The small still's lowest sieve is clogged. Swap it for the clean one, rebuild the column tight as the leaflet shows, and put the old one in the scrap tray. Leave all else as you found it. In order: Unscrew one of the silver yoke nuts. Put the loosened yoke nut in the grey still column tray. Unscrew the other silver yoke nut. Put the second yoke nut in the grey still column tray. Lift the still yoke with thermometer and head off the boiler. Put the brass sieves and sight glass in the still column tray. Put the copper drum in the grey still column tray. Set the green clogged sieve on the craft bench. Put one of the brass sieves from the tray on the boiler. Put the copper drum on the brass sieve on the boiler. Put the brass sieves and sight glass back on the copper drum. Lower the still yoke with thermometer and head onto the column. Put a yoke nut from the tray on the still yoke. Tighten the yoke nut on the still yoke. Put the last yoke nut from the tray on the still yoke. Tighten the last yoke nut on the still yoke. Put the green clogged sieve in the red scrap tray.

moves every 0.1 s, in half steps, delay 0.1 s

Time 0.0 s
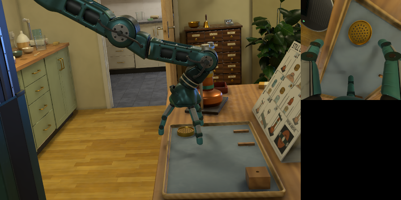C518 R521610508500600500599500484148t500416653i573542653m427542653e478527514

hold
R504498500499498497500
R513494499498494495500
R524488500497490492500
R537482501494484489500
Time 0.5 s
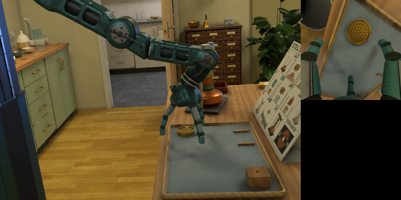C518 R523608508503600499599497488148t500416653i573542653m427542653e478527514

R546478501491480485500
R555474500491478481500
R559470500491476481500
R558468502489474482500
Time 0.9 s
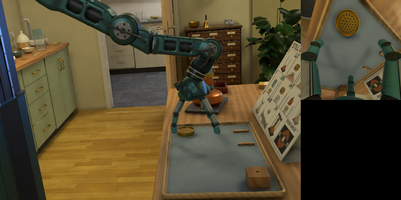C518 R536602508517598494598483506148t500416653i573542653m427542653e480524517

R560466503489472482500
R557466504489472482500
R556462508489474482500
R555458509489474482500
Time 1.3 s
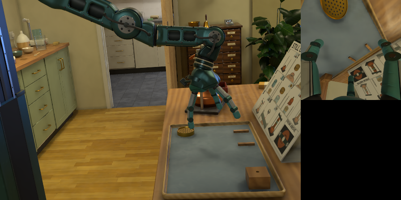C518 R547596508530595491593473525148t500416653i573542653m427542653e482522521

R557454510489474482500
R556452512486474483500
R554452511485474484500
R553450513485472484500
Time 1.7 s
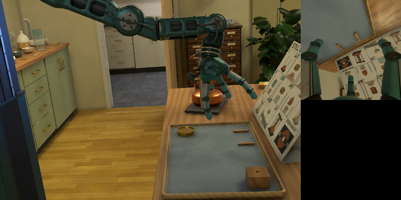C518 R559586510543590489583466545148t500416653i573542653m427542653e483519524

R550448516485472484500
R548444520484474486500
R547442523484474486500
R545442522484474486500
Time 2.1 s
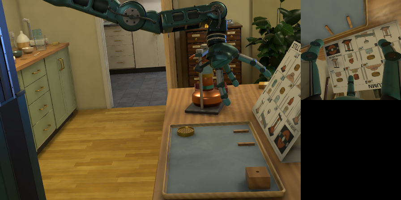C518 R569574514554584489568464564148t500416653i573542653m427542653e485516528

R541446521484476486500
R536450516485480489500
R525462513486484492500
R519472511490488493500
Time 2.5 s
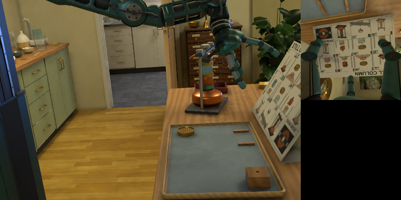C518 R577564518561578489555467577148t500416653i573542653m427542653e485514531

R512484508495492496500
hold
hold
hold
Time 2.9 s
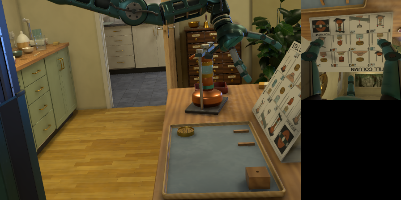C518 R579562519563577490552468579148t500416653i573542653m427542653e485513532

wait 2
R500494500
R500480500e499482502
R500466500e499466502
R498460499e499456502
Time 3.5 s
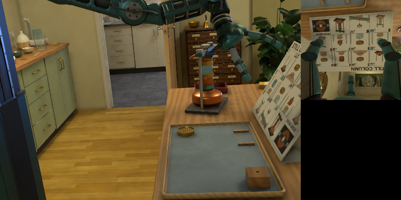C518 R579559519563577490552468579148t500416653i573542653m427542653e485510532

R498468499e499464502
R500482500
hold
R500500500
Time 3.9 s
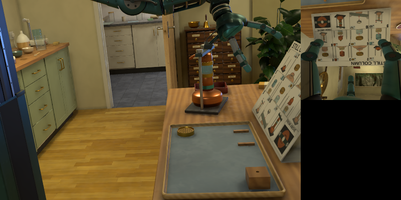C518 R578554519563577490552468579148t500416653i573542653m427542653e485505532

hold
hold
R504496502502504496500
R506494505505508494500
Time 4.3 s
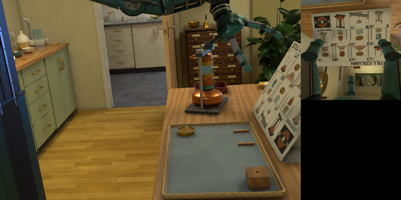C518 R579553519564576490552467579148t500416653i573542653m427542653e485505532

R511490509509512489500
R515488511512514483500
R518484514514518478500
R518482514517520477500
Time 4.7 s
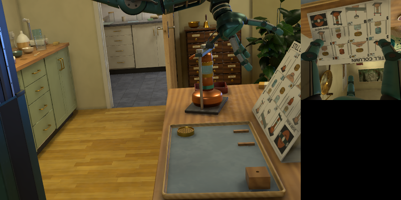C518 R581551521570571489555457572148t500416653i573542653m427542653e485506533

R518478514519522478500
R518480514521524479500
R518480514521524479500
R516482514521524479500
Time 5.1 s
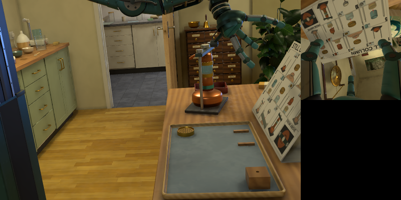C518 R586546524579560485557437553148t500416653i573542653m427542653e485506534

R514482513521524479500
R512484512520524480500
R511484509521524483500
R509484509523524484500
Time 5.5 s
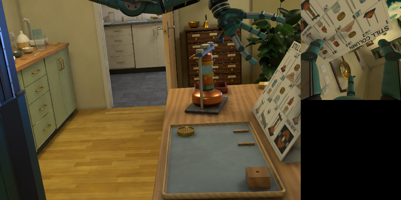C518 R589542526584551478555423532148t500416653i573542653m427542653e485506535

R507486510523524484500
R504486511523524484500
R504488511523524484500
R504488511523524484500
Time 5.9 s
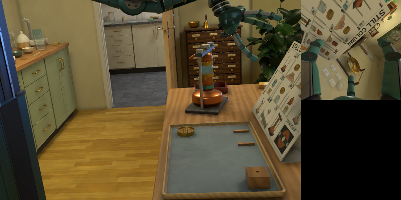C518 R590540528585545472550414512148t500416653i573542653m427542653e485506536

R502490510524524487500
R499492508525524487500
R499492508525526487500
R498494510525526489500
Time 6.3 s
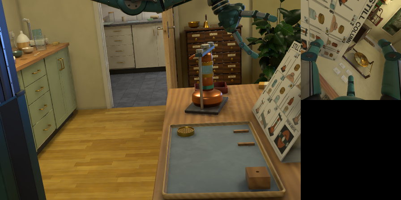C518 R590538530583543465541410488148t500416653i573542653m427542653e484506537

R497494512525524489500
R495496511526524492500
R494498513526524492500
R494496513526526492500
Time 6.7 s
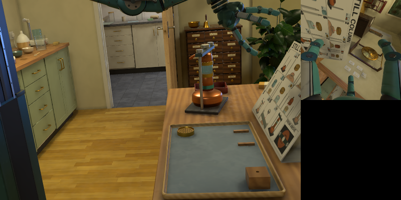C518 R589537532579544457530411465148t500416653i573542653m427542653e484505539

R492500514527526494500
R492500514527524494500
R491502516527524494500
R490504517528524495500
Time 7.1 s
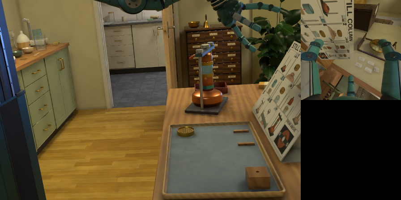C518 R587537534573549452518419444148t500416653i573542653m427542653e484505540

R489502519528524497500
R487504518528524497500
R487504520528524497500
R486506522529524500500
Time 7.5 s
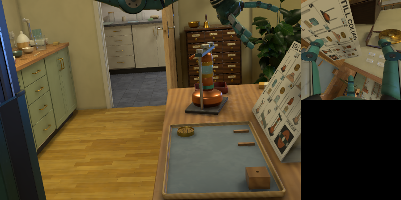C518 R584538539564558450502434425148t500416653i573542653m427542653e484505541

R487506525528524502500
R486506527528524502500
R485508528528524502500
R483508528530522502500
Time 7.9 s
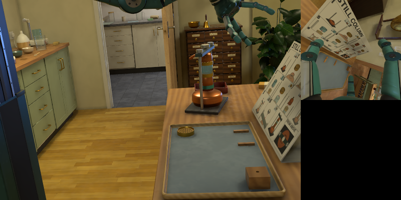C518 R581539544556568452490448415148t500416653i573542653m427542653e484505542

R482506529530522502500
R482506531529522504500
R483506534529522504500
R482504536531522505500
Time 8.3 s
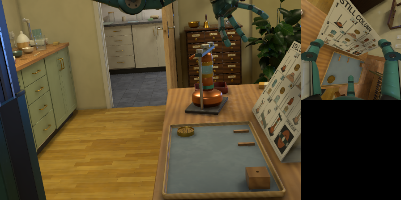C518 R577541550547578459477467409148t500416653i573542653m427542653e484505543

R481504537530522507500
R484502536527520508500
R489500524517512506500
R496500509
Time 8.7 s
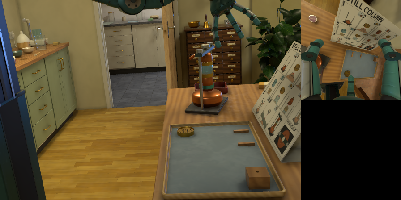C518 R573542558538587470464484408148t500416653i573542653m427542653e483505544

hold
hold
hold
hold
R493498516512508503500
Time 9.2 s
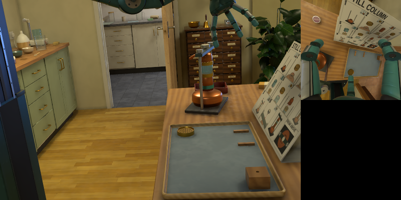C518 R573542559537588470463485408148t500416653i573542653m427542653e483505544

R484498535525518509500
R480496544530520511500
R478496545530520511500
R477494547530520511500
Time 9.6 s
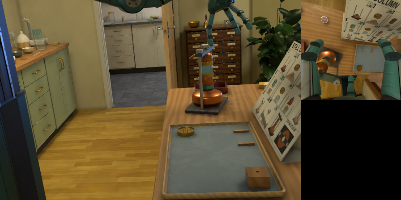C518 R569542567528595484452499412148t500416653i573542653m427542653e483505545

R479494547530518511500
R482494545528516510500
R485496537524514511500
R490496528518512508500
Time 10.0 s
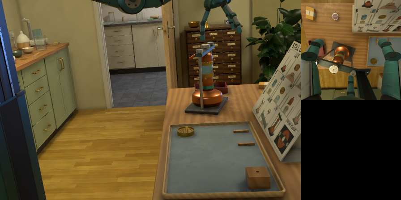C518 R565541577519598500441511420148t500416653i573542653m427542653e483505545

R493496521513508506500
hold
hold
hold
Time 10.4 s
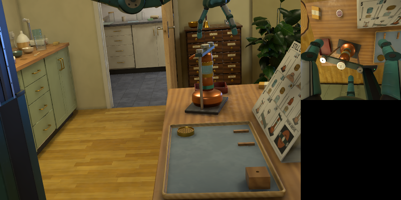C518 R564541579517598505438514423148t500416653i573542653m427542653e483505546

hold
R498500499
R496500500500502500500t500505500i495497500m505497500
R490504498501504503500t500511500i491495500m509495500
R482508496500506504500t500511500i490494500m510494500
R472512494499510506500t500509500i491495500m509495500
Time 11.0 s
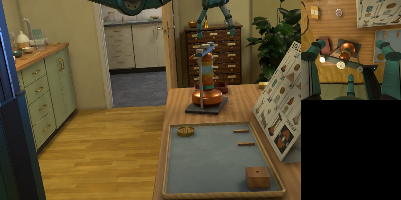C518 R562541579515599504436513424132t500426653i564537653m436537653e482507546

R461514494499514508500t500506500i491495500m509495500
R454516490498516510500t500505500i491495500m509495500
R449518490497516512500t500506500i491495500m509495500
R447518491499518513500t500507500i491495500m509495500
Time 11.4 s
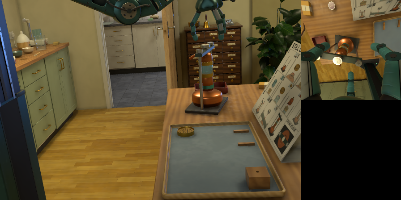C518 R551545577508600502427507433108t500434653i553530653m447530653e477515546

R450518493499518513500t500508500i490494500m510494500
R459516495497514512500t500508500i490494500m510494500
R468512494498510510500t500508500i492495500m508495500
R476508494499508506500t500508500i496498500m504498500
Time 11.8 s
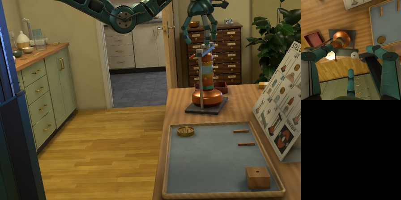C518 R543548576501600500420501440085t500444653i542524653m458524653e473521546

R485506493498506504500t500508500i497498500m503498500
Rt500508500
R498500499t500507499i487493497m513493497
Rt500501500i499500500m501500500
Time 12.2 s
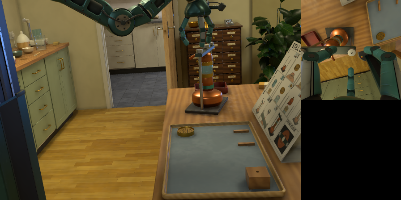C518 R542549575500600500419500442074t500453653i538522652m462522652e472522546

Rt500501500i502501500m498501500
hold
hold
hold
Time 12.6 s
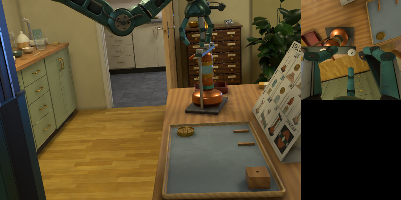C518 R542549575500600500419500442075t500454653i540523652m460523652e472522546

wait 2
R500502500t500505500i496498500m504498500
R500506500t500511500i491495500m509495500
R501510498t500512500i490494500m510494500
R499512497t500511500i490494500m510494500
R498516499t500510498i488493497m512493497
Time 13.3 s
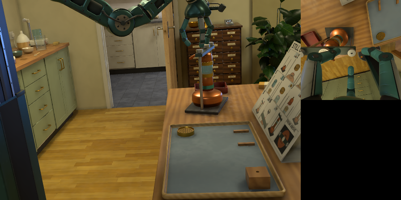C518 R542550575500600500419500442056t500465653i532518652m468518652e472523546

R498518499t500502500i499499500m501499500
R498518499t500504499i495497499m505497499
R500514500t500515495i483490493m517490493
R500512500t500500501i500500501m500500501
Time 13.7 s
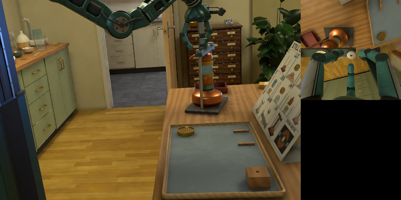C518 R541554575500600500419500442041t500471652i525514651m475514651e471524546

R500508500
Rt500491503i511506505
hold
R500502500i502501500
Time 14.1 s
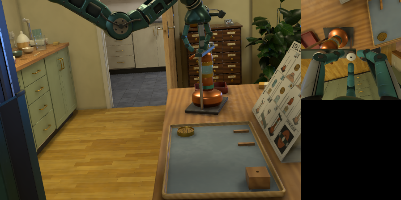C518 R541555575500600500419500442042t500471653i525515653m475514652e470525546

hold
hold
hold
Rt500505500i496498500m504498500
Rt500510497i489494496m511493496
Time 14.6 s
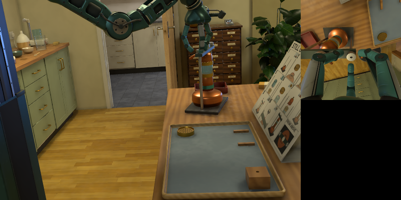C518 R541555575500600500419500442042t500471653i526515652m475515653e470525545

R498500499t500502500i499499500m502499500
Rt500504498i495497498m505497498
R498502499t500498501i502501502m497502502
R500504500t500499501
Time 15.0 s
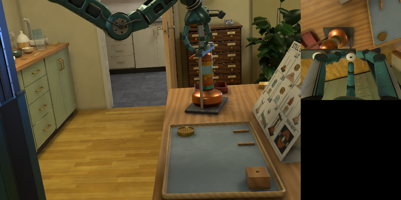C518 R541555575500600500419500442029t500477651i520512651m481511651e470525545

R500504500
R500504500
R498504499
R497504501
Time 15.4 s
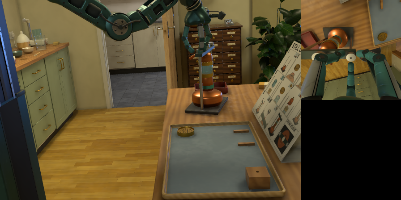C518 R541556575500600500419500442034t500475653i522513652m478512653e470526545

R497506501
hold
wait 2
R500506500
hold
